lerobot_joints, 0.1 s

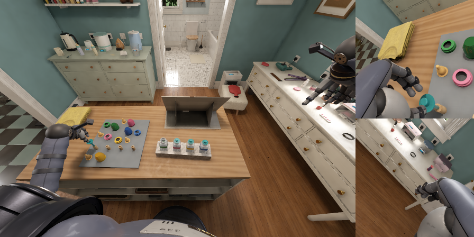R joints 103 56 -92 83 59 -100 85, 603 -452 405, 0 0 -100, 43 -90 0, 96, tips 15 -12 123, 21 106 124, 4 106 125, -13 107 122, -28 104 102. L joints -14 34 35 107 19 -76 31, 382 599 133, 3 2 -100, -65 -76 -3, 21, tips 15 -29 125, 24 -65 125, 7 -64 125, -10 -40 66, -21 -39 60. Torso joints 845. Base. Camera 127 17 705, 66 14 -74, 20 -98 0
{"right_j1.pos": 103.5, "right_j2.pos": 55.7, "right_j3.pos": -91.6, "right_j4.pos": 82.7, "right_j5.pos": 58.6, "right_j6.pos": -99.9, "right_j7.pos": 85.2, "right_grip.pos": 100, "right_thumb_x.pos": 15.0, "right_thumb_y.pos": -12.0, "right_thumb_z.pos": 123.1, "right_index_x.pos": 21.1, "right_index_y.pos": 105.7, "right_index_z.pos": 124.2, "right_middle_x.pos": 4.0, "right_middle_y.pos": 106.2, "right_middle_z.pos": 125.3, "right_ring_x.pos": -12.5, "right_ring_y.pos": 106.7, "right_ring_z.pos": 121.6, "right_little_x.pos": -28.2, "right_little_y.pos": 104.4, "right_little_z.pos": 102.2, "left_j1.pos": -14.4, "left_j2.pos": 34.5, "left_j3.pos": 35.2, "left_j4.pos": 107.0, "left_j5.pos": 19.3, "left_j6.pos": -76.2, "left_j7.pos": 30.9, "left_grip.pos": 22, "left_thumb_x.pos": 14.8, "left_thumb_y.pos": -28.5, "left_thumb_z.pos": 124.7, "left_index_x.pos": 24.2, "left_index_y.pos": -65.0, "left_index_z.pos": 125.2, "left_middle_x.pos": 6.6, "left_middle_y.pos": -64.4, "left_middle_z.pos": 125.1, "left_ring_x.pos": -9.7, "left_ring_y.pos": -39.9, "left_ring_z.pos": 66.4, "left_little_x.pos": -21.4, "left_little_y.pos": -39.0, "left_little_z.pos": 59.8, "t1.pos": 844.6, "forward.pos": 0.0, "left.pos": 0.0, "turn_left.pos": 0.0}

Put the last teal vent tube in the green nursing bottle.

{"right_j1.pos": 103.5, "right_j2.pos": 55.7, "right_j3.pos": -91.6, "right_j4.pos": 82.7, "right_j5.pos": 58.6, "right_j6.pos": -99.9, "right_j7.pos": 85.3, "right_grip.pos": 100, "right_thumb_x.pos": 14.9, "right_thumb_y.pos": -11.9, "right_thumb_z.pos": 123.1, "right_index_x.pos": 21.1, "right_index_y.pos": 105.6, "right_index_z.pos": 124.3, "right_middle_x.pos": 3.9, "right_middle_y.pos": 106.2, "right_middle_z.pos": 125.3, "right_ring_x.pos": -12.6, "right_ring_y.pos": 106.7, "right_ring_z.pos": 121.6, "right_little_x.pos": -28.2, "right_little_y.pos": 104.3, "right_little_z.pos": 102.2, "left_j1.pos": -14.4, "left_j2.pos": 34.3, "left_j3.pos": 35.0, "left_j4.pos": 107.0, "left_j5.pos": 18.5, "left_j6.pos": -76.2, "left_j7.pos": 31.2, "left_grip.pos": 22, "left_thumb_x.pos": 15.0, "left_thumb_y.pos": -28.2, "left_thumb_z.pos": 124.7, "left_index_x.pos": 24.3, "left_index_y.pos": -65.1, "left_index_z.pos": 125.3, "left_middle_x.pos": 6.6, "left_middle_y.pos": -64.5, "left_middle_z.pos": 125.1, "left_ring_x.pos": -9.7, "left_ring_y.pos": -39.8, "left_ring_z.pos": 66.4, "left_little_x.pos": -21.2, "left_little_y.pos": -39.0, "left_little_z.pos": 59.9, "t1.pos": 844.6, "forward.pos": 0.0, "left.pos": 0.1, "turn_left.pos": 0.0}
